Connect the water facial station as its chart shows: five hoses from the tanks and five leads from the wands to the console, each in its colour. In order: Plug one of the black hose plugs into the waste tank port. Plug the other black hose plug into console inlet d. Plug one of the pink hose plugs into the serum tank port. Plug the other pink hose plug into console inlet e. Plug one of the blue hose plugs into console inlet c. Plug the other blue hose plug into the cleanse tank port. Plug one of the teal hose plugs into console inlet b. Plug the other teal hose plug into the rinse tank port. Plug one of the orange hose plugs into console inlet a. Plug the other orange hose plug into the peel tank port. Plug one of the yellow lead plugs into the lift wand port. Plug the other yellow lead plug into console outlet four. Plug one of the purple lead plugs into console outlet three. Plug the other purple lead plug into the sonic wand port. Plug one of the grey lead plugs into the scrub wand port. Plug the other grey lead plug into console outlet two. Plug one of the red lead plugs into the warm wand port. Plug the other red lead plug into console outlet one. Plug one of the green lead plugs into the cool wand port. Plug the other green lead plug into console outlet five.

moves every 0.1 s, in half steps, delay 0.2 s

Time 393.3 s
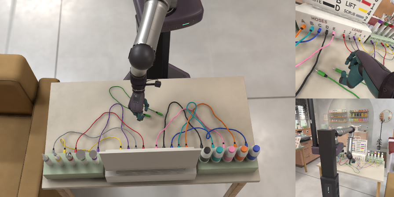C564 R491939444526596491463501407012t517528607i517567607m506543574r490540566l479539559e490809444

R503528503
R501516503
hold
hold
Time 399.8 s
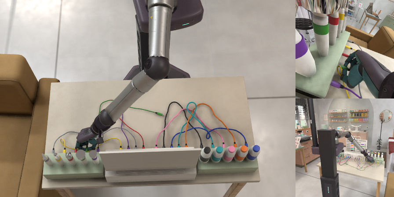C564 R423938397500594465400500500000t517535606i519555608m506544563r490543556l478542551e505826443

hold
hold
R500496494
R501494490
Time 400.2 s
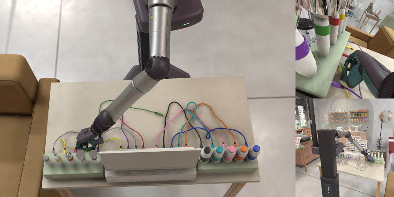C564 R423938397500594465400500500000t517535606i519555608m506544563r490543556l478542551e505826443

R503494486
R503494486
R503494486500498500500
R504494482
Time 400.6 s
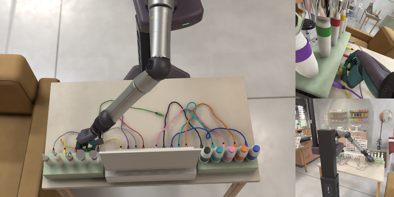C564 R423938396500594465400500501000t517536606i519555608m506544563r490543556l478542551e506827443

R504496482
R505496479
R506494477
R506496477
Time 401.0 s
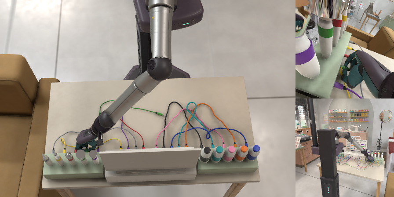C564 R423938395500594466400501500000t516536606i519555608m506544563r490543556l478542551e507829444

R505496479
hold
R505496487
R505496493
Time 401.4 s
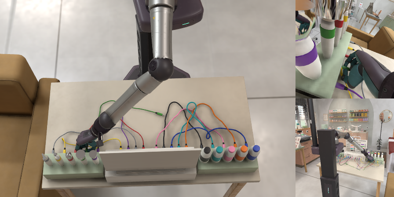C564 R423938394500594466400501501000t514536605i519556608m506544563r490543556l478542551e508830444

R503496499
R503498503
hold
hold
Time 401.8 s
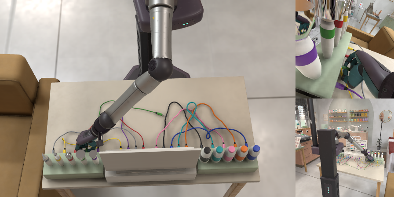C564 R423937395500594465400500500000t514536605i519556608m506544563r490543556l478542551e508829444

hold
hold
R504494495
R505492491
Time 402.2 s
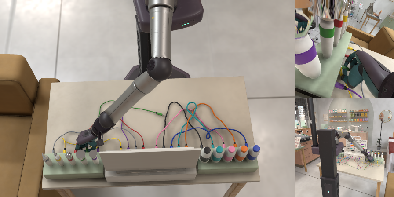C564 R423938395500594465400500500000t515536605i519555608m506544563r490543556l478542551e507828443

R505492485
R507492481
R508492477
R509492475
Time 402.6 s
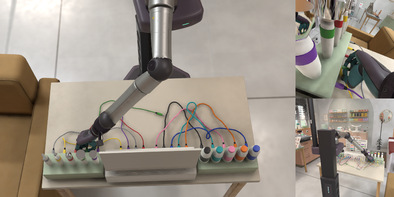C564 R423937395500594466400501500000t515536605i519556608m506544563r490543556l478542551e508829444

R511492474
R512494472
R507496473
R504496476
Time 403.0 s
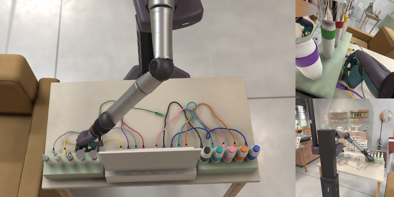C564 R423937394500594466400501501000t513536605i519556608m506544563r490543556l478542551e509831444

R503496486
R503496492
R503496497
R501496503
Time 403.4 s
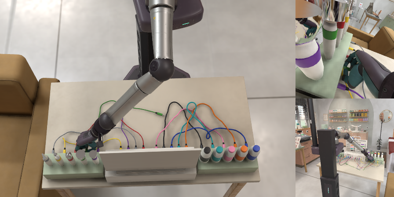C564 R423937393500594466400501501000t513536605i519556608m506544563r490543556l478542551e509831444

hold
hold
R503496499500500500500
hold
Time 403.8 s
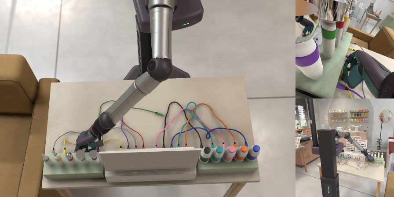C564 R423937394500594465400500500000t514536605i519556608m506544563r490543556l478542551e508829444

hold
hold
R502498501t505515492i503484490r500500501l500500501
R503498503t504507497i501493495m500499505r501498503l501499503
Rt503498501i499503498m500501507r500498506l501498507
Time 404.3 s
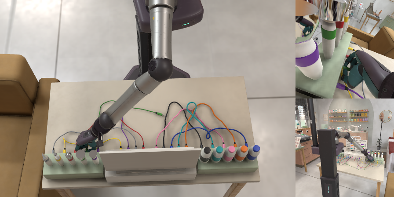C564 R423937394500594465400501500000t515536605i519556608m506544563r490543556l478542551e508829444

Rt502495502i499507499m500501507l500499504
R502498507t502494503i499507500m500500505
R500498511t501495501m500500502r500500502l500500502
R499498515t501497499i500501500m500500502
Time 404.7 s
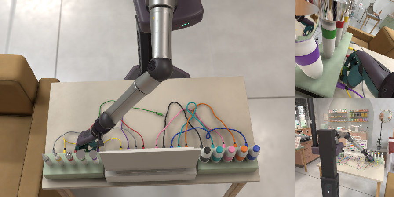C564 R423937394500594465400501500005t517533607i518561607m506545570r490541562l478540556e508828444

R500500513m500500502r500500502
R500500511r500500502l501500501
Rm500499501r500500502
Rl500500501
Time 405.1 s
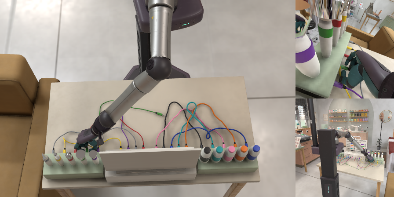C564 R423937396500594465400500500010t518530606i518564608m506544573r490541564l478540558e506826443

Rl500499501
Rt499500500
hold
Rt499504500i500495500
hold
Rt500504500i501495500
Rt500503500i500495500
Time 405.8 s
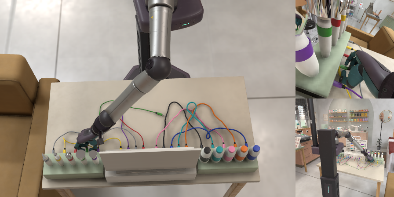C564 R423937396501594465400501500007t517531606i518562608m506543574r490541566l478539560e506826443

Ri500501500
Rt500498500i500499500
Rt501505497i501492496m500500499r500500499l501500499
Rt502512493i503486492m500500497r500500497l501500497
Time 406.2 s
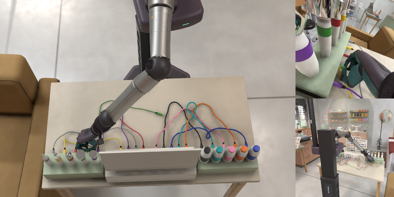C564 R423937396500594465400501500002t517534606i518558608m506543574r490541566l478539560e506826443

Rt502517491i503483489m500500497
Ri503484490m500500497r500500497l501500497
Rm500500497r500500497l501501497
Ri503483489m500500497
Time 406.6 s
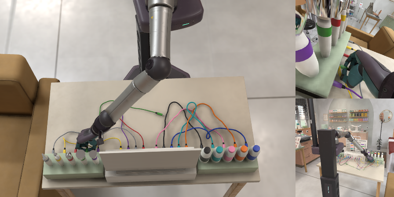C564 R423937396500594465400501500000t518536605i519556607m507543571r490540563l479539557e506826443

Rt502516490m500500497r500500497l500500498
Rm500500497l500500498
Rm500500497r500501497l500500498
hold
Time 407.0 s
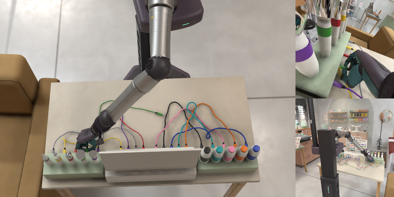C564 R423937396500594465400501500000t517536606i519556608m507543567r490540560l479540554e506826443

Rm500501498l500501499
hold
Rr500501499l500501499
R499498508
R499498515
R499498521m500501499r499501499l500501500
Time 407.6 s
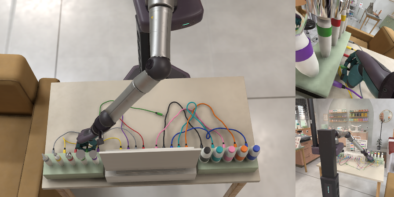C564 R423937396500594465400501500000t517536606i519556608m507544563r490541557l478541552e506826443

R500498523
R499498521
hold
hold
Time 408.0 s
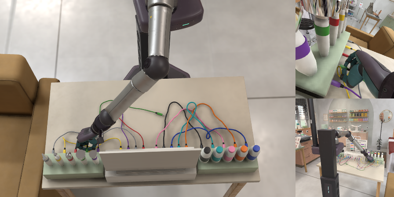C564 R423937398501594465400501500000t518536606i519556608m507545563r490543556l478542551e504823443

hold
hold
R501502504500498489500
R502502507498494480500
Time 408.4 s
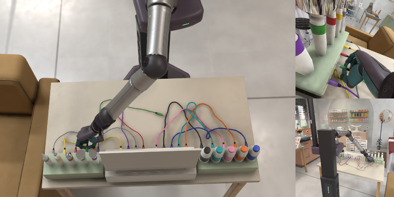C564 R423937399500594465400500500000t518536606i519556608m507545563r489543556l478542551e502822443

R498498506498494480500
R499496502497494484500
R503496497
R502496494
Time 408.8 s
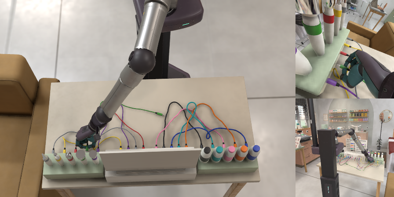C564 R423938400510593465400509498000t518536606i519556608m507545563r489543556l478542551e490815444

R501498492501500498500
R501498490501500498500
R501496490
R499494491
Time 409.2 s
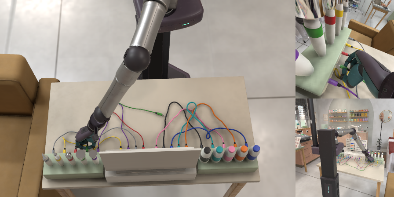C564 R424938399513593465401512497000t518536606i519556608m507545563r489543556l478542551e486813445

hold
R499496496
hold
hold
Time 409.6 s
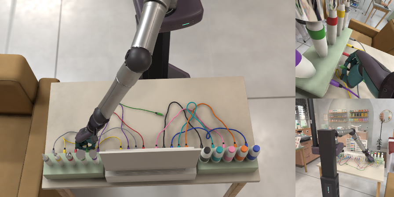C564 R424938398513593465401513497000t518536606i519556608m507545563r489543556l478542551e487814445

hold
hold
R502496494
R501494490
R502494488
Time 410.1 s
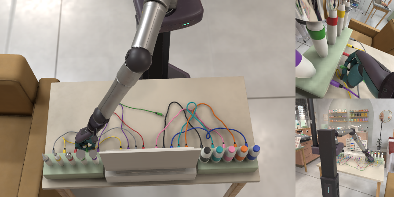C564 R423938397513593465401513497000t518536606i519556608m507545563r489543556l478542551e487814445

R502494488
R503494486
R503496484
R504496482
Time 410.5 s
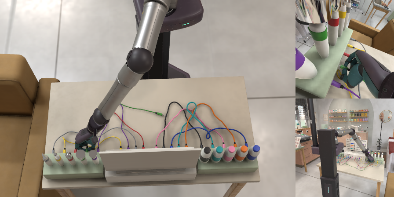C564 R423937396513593465401513497000t517536606i519556608m507545563r489543556l478542551e489815445

R505494480
R504494478
R504496478
R504496482
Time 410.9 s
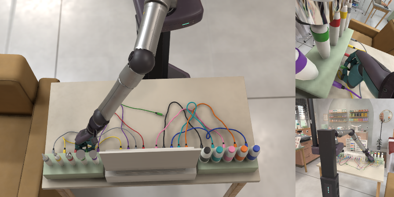C564 R423937395513593465401513497000t516536605i518556608m507545563r489543556l478542551e490817444

hold
R504496489
R504496495
R502496501t505516491i504482489
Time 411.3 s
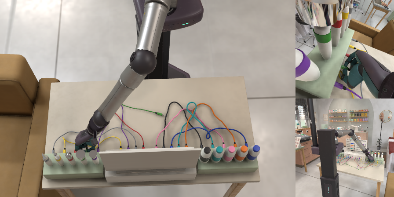C564 R423937395513593465401513497000t516536605i519556608m507545563r489543556l478542551e491818444

R502496505
R502496505
hold
hold
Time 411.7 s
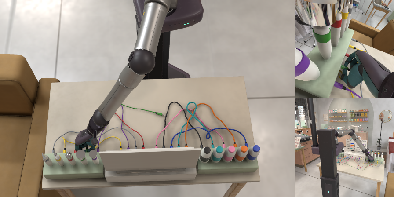C564 R423937395513593465401513497000t517536606i518556608m507545563r489543556l478542551e490817444

hold
Rt502509496i502491495
Rt499500500i500499500
Rt500498500i500502500
Rt500496501i499504500
